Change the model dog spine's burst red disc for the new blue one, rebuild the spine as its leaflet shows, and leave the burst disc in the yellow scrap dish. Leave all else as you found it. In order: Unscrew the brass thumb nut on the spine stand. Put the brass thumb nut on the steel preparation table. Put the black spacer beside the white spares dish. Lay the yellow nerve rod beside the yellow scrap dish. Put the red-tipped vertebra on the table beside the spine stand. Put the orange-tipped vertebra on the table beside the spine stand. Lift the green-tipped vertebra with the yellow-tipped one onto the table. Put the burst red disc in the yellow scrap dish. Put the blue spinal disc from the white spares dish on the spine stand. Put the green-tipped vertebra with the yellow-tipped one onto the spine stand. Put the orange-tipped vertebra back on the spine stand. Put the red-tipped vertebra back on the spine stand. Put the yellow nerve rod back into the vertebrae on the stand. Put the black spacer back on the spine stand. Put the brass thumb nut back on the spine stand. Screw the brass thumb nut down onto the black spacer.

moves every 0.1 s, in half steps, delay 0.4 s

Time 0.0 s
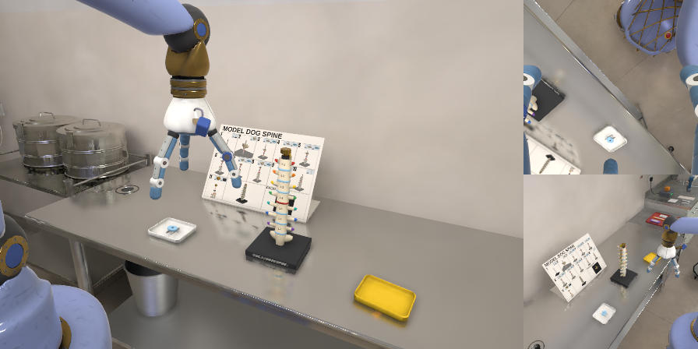C520 R472552388500600500400500509142t500418647i571541647m429541647e423472325

hold
B501496500
B503486500
B506473500
B510461500
B512452500
B513446500
B514443500
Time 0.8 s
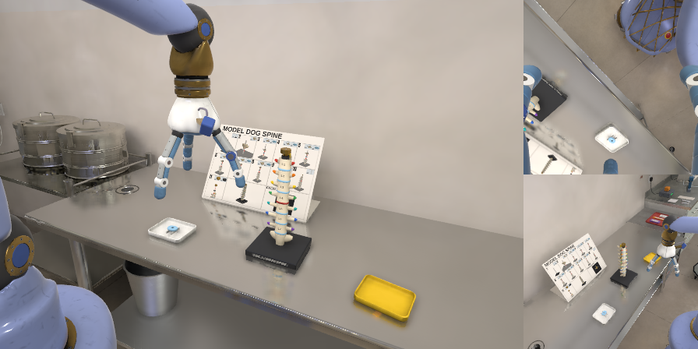C520 R478552389500600500400500509142t500418647i571541647m429541647e429472326

B513445500
B512450500
B509460500
B507471500
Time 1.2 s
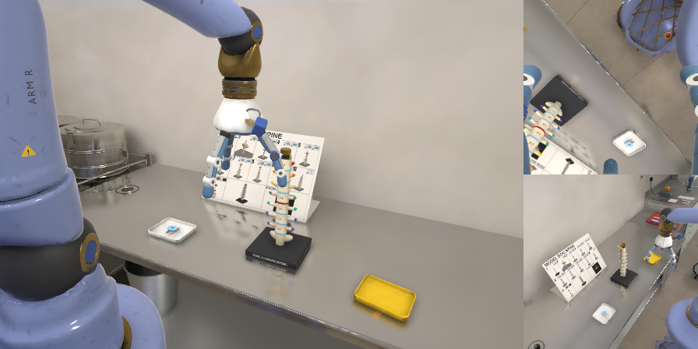C520 R500552392500600500400500509142t500418647i571541647m429541647e450472329

B504484500
hold
hold
hold
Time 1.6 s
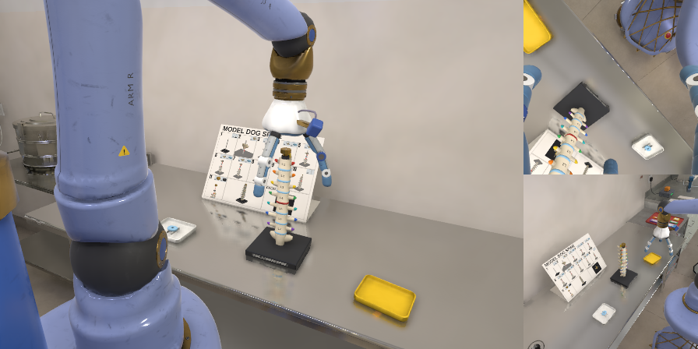C520 R516552395499600500400499509142t500418647i571541647m429541647e465472331

hold
hold
hold
hold
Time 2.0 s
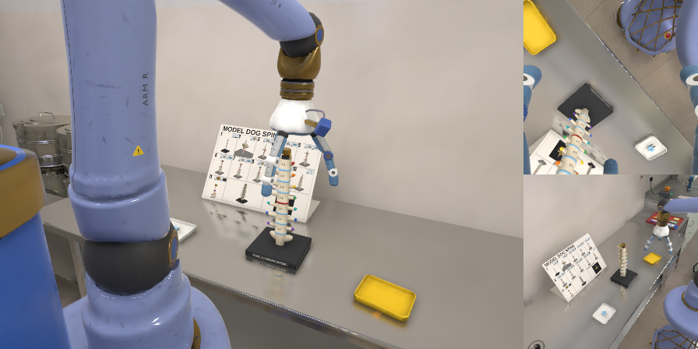C520 R518552395500600500400500509142t500418647i571541647m429541647e469472332

R500498500500504500500t500501500i499500500m501500500
R499496502500510500500t500507500i494497500m506497500
R501492503500518500500t500512500i490494500m510494500
R502490505500522500500t500511500i491494500m509494500
R501490507500530500500t500508499i491495499m509495499
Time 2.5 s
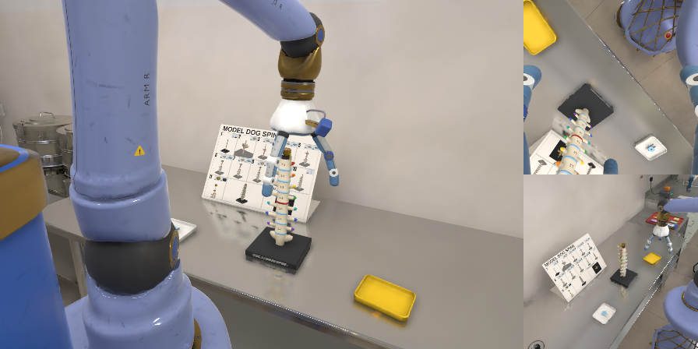C520 R519552395500600500400500509142t500418647i571541647m429541647e469472332

R500490509500534500500t500506500i491495500m509495500
R500488511500536500500t500505500i490495500m510495500
R500484511500538500500t500506500i490494500m510494500
R501482513500538500500t500507500i490494500m510494500
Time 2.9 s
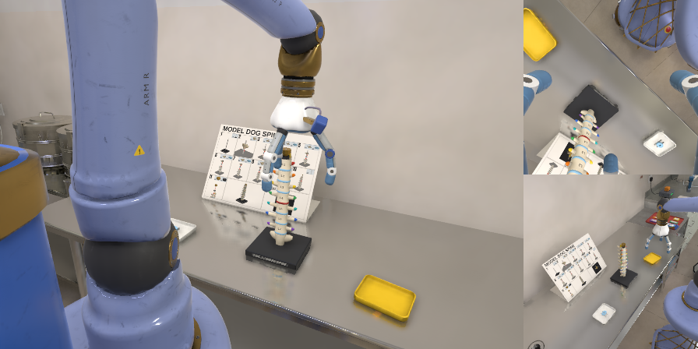C520 R519551395500600500402500520125t500430647i561535647m439535647e469472332

R502482516500538500500t500508500i490494500m510494500
R502482520500538500500t500508500i490494500m510494500
R501482522500538500500t500508500i490494500m510494500
R500484524500538500500t500508500i496497500m504497500
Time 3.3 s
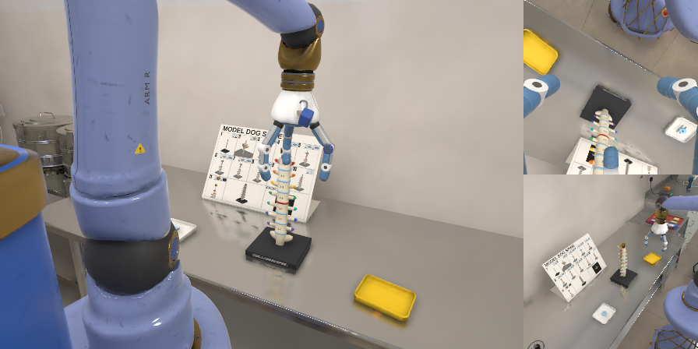C520 R519548397500600500411500545103t500437647i550529647m450529647e469472334

R500484526500538500500t500508500i495497500m505497500
R501486527500538500500t500511500
R501488527502538501500t500504499i493496498m507496498
R502488529502538501500t500517496i477487492m523487492
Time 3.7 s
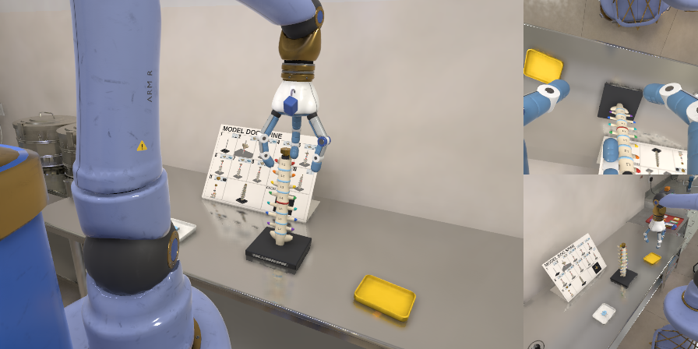C520 R519544401500600500426500568077t500447647i538522647m462522647e469472338

R502488529500538500500t500504500i500501500m500501500
R502490531500538500500i507504502m493504502
R502492531500538500500
R502492531500538500500
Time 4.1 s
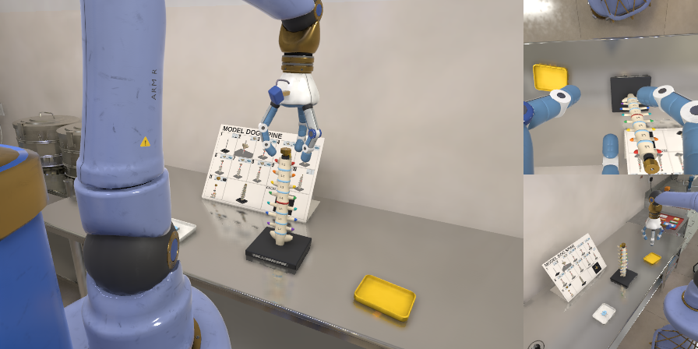C520 R519541407500600500451500587058t500458646i530517646m470517646e469472344

R501494533500538500500
R501494533502538501500
R501494533502538501500
R501496533500538500500
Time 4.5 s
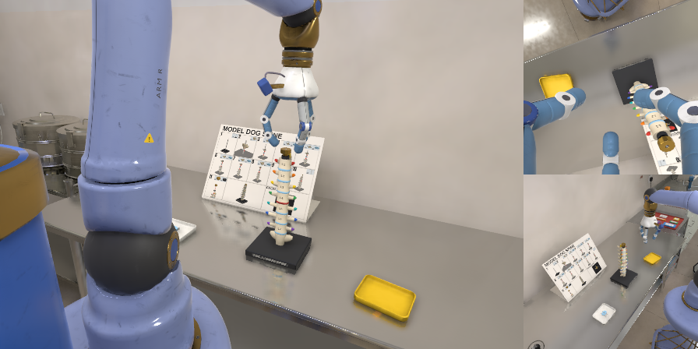C520 R519539413500600500474500597057t500463646i531518646m469518646e469473349

R500496535501538498500
R500496535501538498500
R501496533500538500500
R502498531502538501500
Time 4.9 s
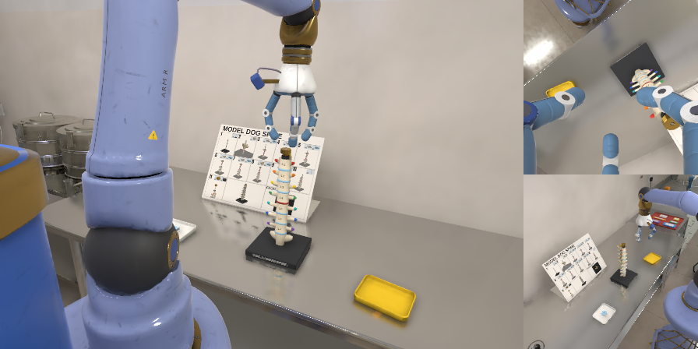C520 R519538420499600500505500600060t500462646i533519646m467519646e469474358

R501500533502538501500
R500502530500538500500
R499502532500538500500
R502500531501538498500
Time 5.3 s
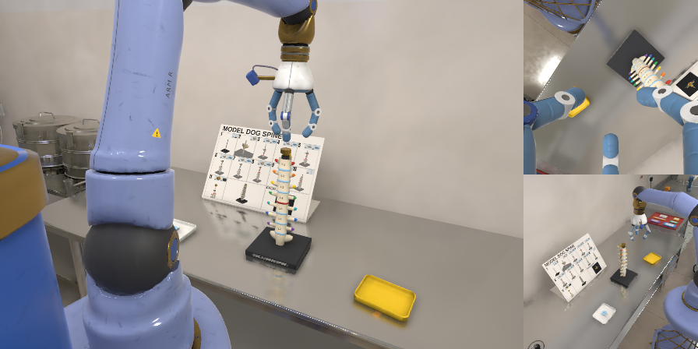C520 R519537427500600500529500596060t500462646i533519646m467519646e469476363

R502500529503538499500
R502502529502538501500
R501502529500538500500
R501504527500538500500
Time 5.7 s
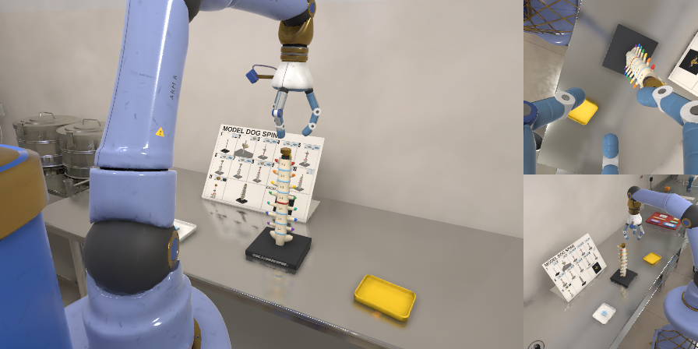C520 R518537433500600500554500584060t500462646i533519646m467519646e470478370

R500504526500538500500
R501502522500538500500e495514526
R502502520501538498500
R501504518503538499500
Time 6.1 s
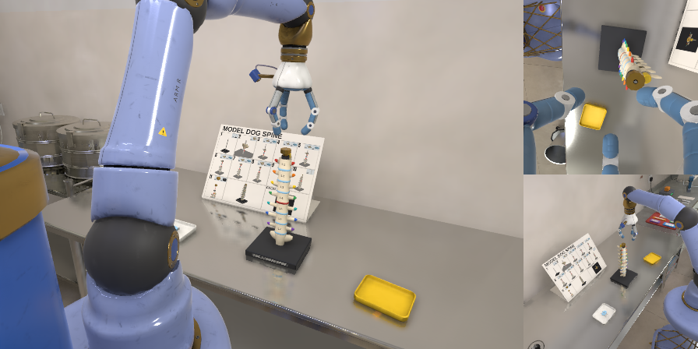C520 R518537441500600500578500563060t500462646i533519646m467519646e470482377

R501504513502538501500
R502502512500536500500
R500502511500536500500
R501502507500532500500
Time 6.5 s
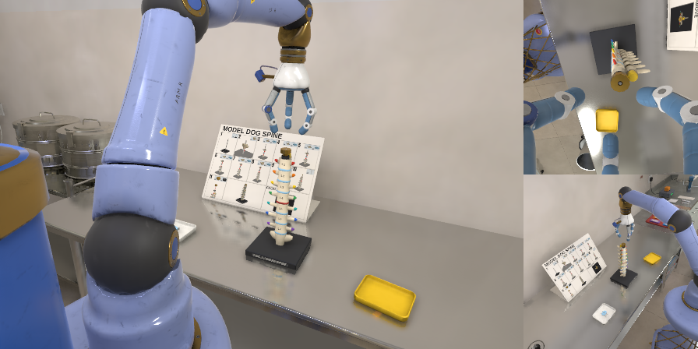C520 R518538445500600500591500542060t500462646i533519646m467519646e469484382

R501502503500528500500
R501502503500520500500
R498502504500512500500
R501500503500506500500
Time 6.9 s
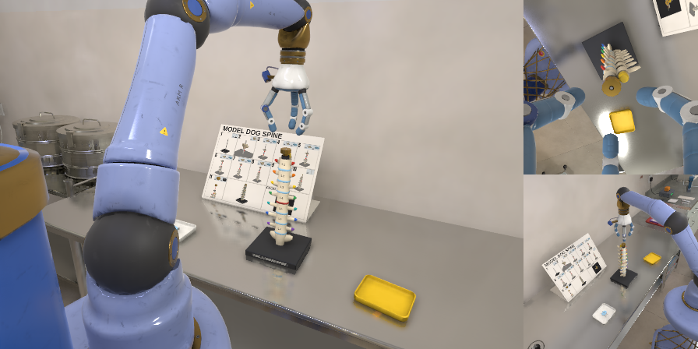C520 R518539448500600500599500516060t500462646i533519646m467519646e469486385

hold
hold
hold
R500500500500506500500
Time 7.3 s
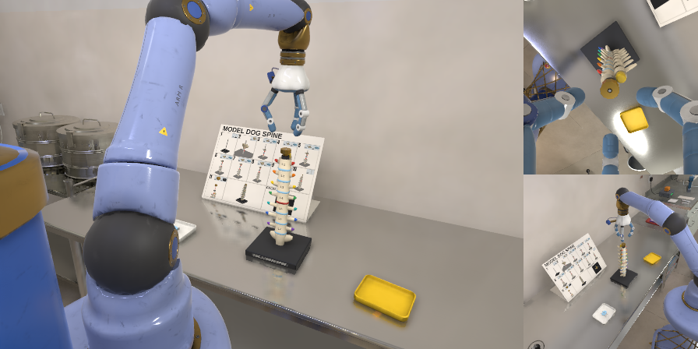C520 R518539449500600500600500501060t500462646i533519646m467519646e469487386

R500502500500514500500
R500504500500524500500
R500504500500530500500
R500506500500536500500
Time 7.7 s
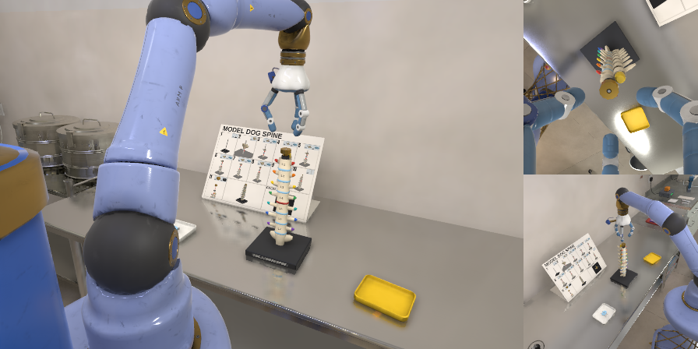C520 R518539449500600500600500499060t500462646i533519646m467519646e469487386

R500506500500538500500
R498508499500540500500
R498510499500540500500
R500510500500540500500
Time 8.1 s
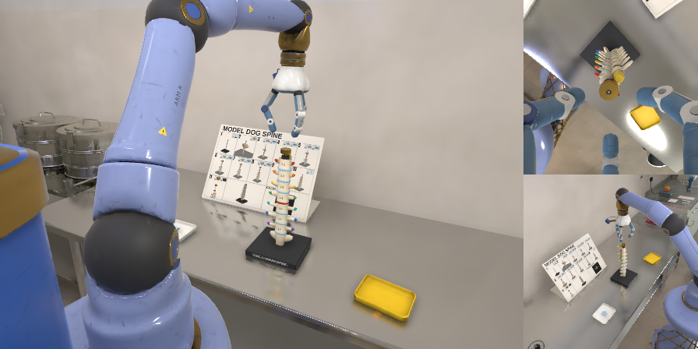C520 R519540449500600500598500481060t500462646i533519646m467519646e469487387

R501508503501538498500e489508510
R499508502501538498500
R500510500500540500500
R501510498500540500500
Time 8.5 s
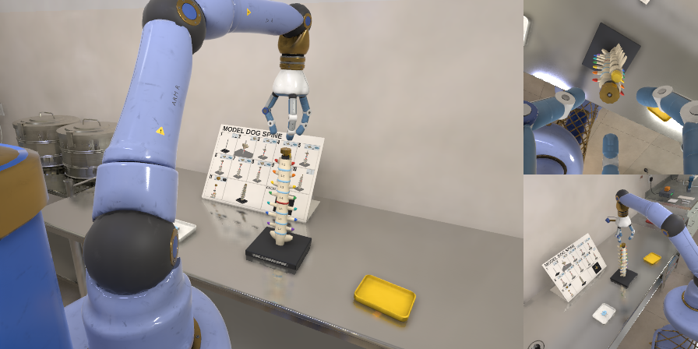C520 R518542449500600500589500454060t500462646i533519646m467519646e467488387

R503510499500540500500
R500510500500538500500
R500510500500538500500
R498510499500538500500
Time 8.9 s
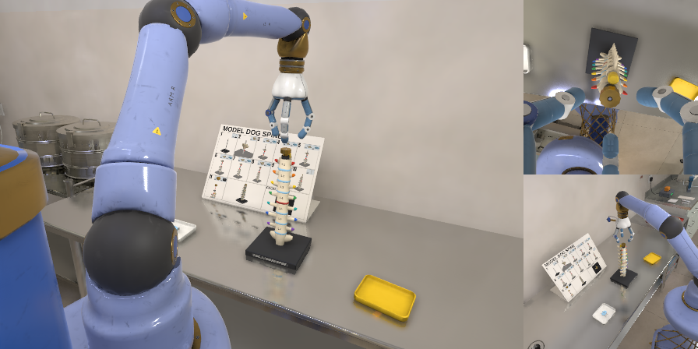C520 R519544450500600500569500428060t500462646i533519646m467519646e465489389

R498508499500538500500
R500508500500540500500
R499510502500540500500
R500510500500538500500
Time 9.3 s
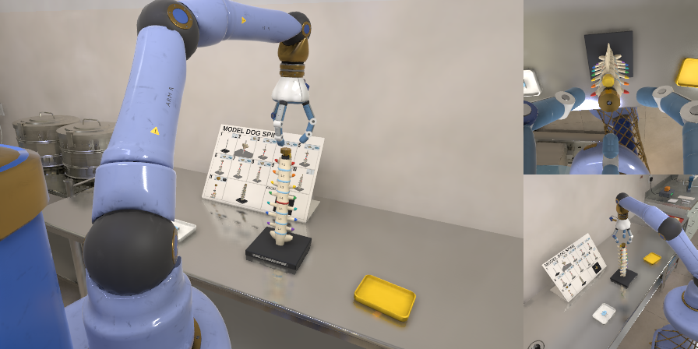C520 R519546450500600500549500413060t500462646i533519646m467519646e464490390

R501510498500538500500
R501510498500540500500
R500510500500540500500
R498510499500538500500
